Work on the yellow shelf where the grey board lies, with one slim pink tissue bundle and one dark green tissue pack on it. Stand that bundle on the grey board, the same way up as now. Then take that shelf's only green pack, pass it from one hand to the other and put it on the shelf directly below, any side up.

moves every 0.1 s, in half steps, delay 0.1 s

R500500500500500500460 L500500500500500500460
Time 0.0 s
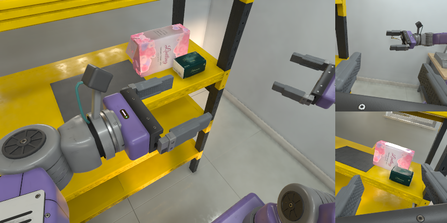C550 R586580360424507565558461572094e613554253 L517561312583507556556503417094e500555211

R496504509502500496460 L497506511501496506460
R487508522505500492460 L493516530504492514460
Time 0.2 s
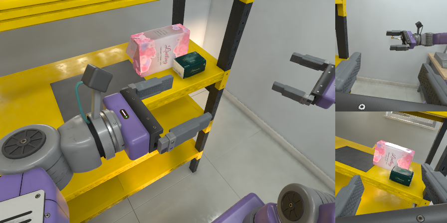C550 R586581361424507565557460571094e614554253 L516561312582508557556504418092e500555211

R481514538506500487500 L487524548505488520460
R477520547508500483500 L483530560505484527460
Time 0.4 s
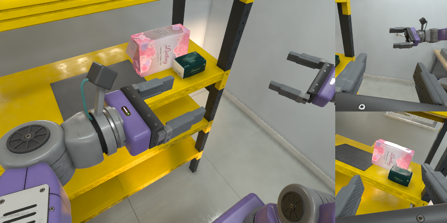C550 R584582365425509565555455570083e615553257 L515564317579513560559510420063e499554214

R473522552510498482460 L481532565507480531467
R472524554512498481462 L481532565507480531500
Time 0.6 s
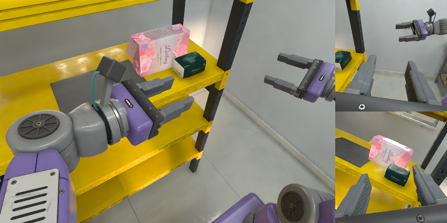C550 R581584370425512565551449569054e617552262 L513568324572520566563519425034e499553216

R472524557511500479500 L480530566507480531500
R472524557511500479500 L480530566507480531500
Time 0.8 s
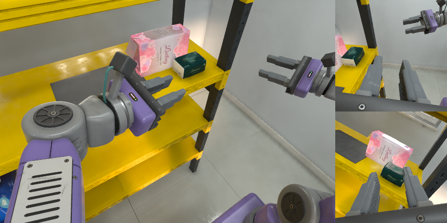C550 R578587377426515565547442567030e618551269 L511571332565526571565529430030e499553219

R472522557511500479500 L478532565507480531500
R471522555511500479500 L480532564507482531500
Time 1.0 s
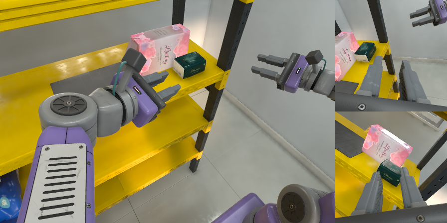C550 R575590383427518565542436565030e619550275 L509574339556531577566538436030e499552222

R471522555511500479500 L480530564507482531500
R472522557511500479500 L478528565509480530500
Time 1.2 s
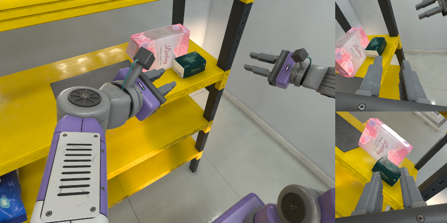C550 R571592389428521566536430562030e620550282 L507578346547535581565548441030e499552226

R473522556512500481500 L477528563509480530500
R473524556512500481500 L477530563507480531500
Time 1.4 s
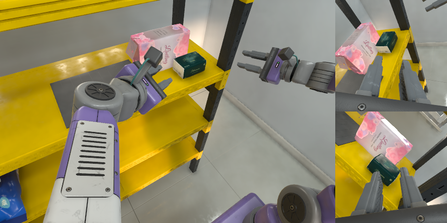C550 R568594395430524567531425559030e620550288 L504581353537537585563557447030e499551230

R471524555511500479500 L477530563507480531500
R472522557511500479500 L477528563507480531500
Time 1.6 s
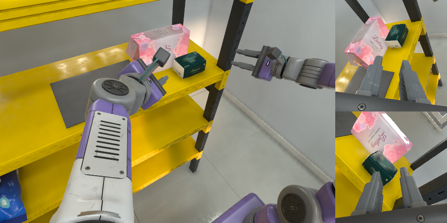C550 R565597401431526568525421556030e620550295 L502584360526539588560565454030e499551235

R473522556513500478500 L477530563507480531500
R473522556511500479500 L477534563507480531500
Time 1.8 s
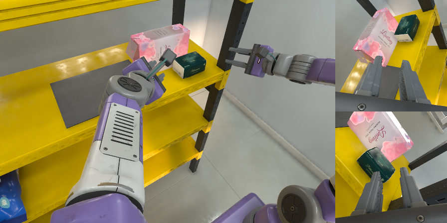C550 R562599408433529569518417552030e620552302 L499587367515539591555573459030e499551240

R472522557511498479500 L480540564509480530500
R472522557512498481500 L479544562509480530500
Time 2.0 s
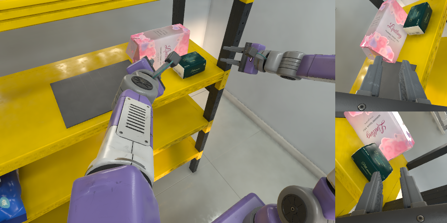C550 R559602414435531570511413549030e619553308 L498591374504537593549580466030e498551247

R472522557512500481500 L474546561506480529500
R472522557511500479500 L476540561507482531500e484524573
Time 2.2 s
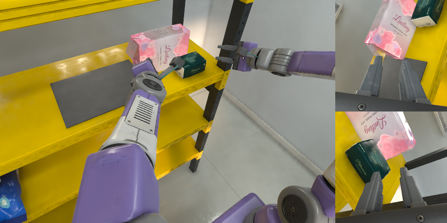C550 R556604420437533571504411545030e618555315 L494596380493535594542586471030e496553254

R473522556511500479500 L481542561507482531500
R473520556511500479500 L478544560509480530500
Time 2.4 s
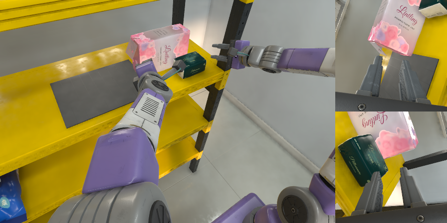C550 R553607427440535572497409541030e616558321 L492601387483531594533591476030e495556262

R473520556512500481500 L481542561509480530500
R474520553512500481500 L480540559507480531500
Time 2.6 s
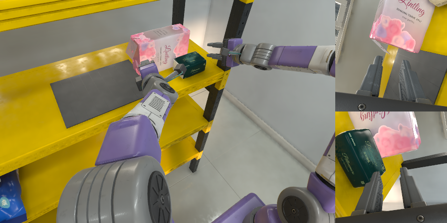C550 R550609433442536573490408537030e614561327 L490606394473526593524595481030e495560272

R478518549510500482500 L484536554508484528500
R482512539508500486500 L484532547507486524500
